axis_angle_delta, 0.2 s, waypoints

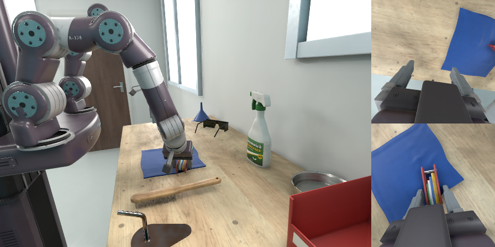R 443 -124 925, 23 51 -83, 91 -41 0, 50. L 380 159 1042, 0 0 -100, 0 -100 0, 94. Camera 303 -768 1274, 23 93 -28, 96 -26 -6

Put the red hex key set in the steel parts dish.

right position: 0.0 0.0 0.0; rotation: -0.48 -0.10 -0.87 0.1; gripper: 3.0
left position: 0.0 0.0 0.0
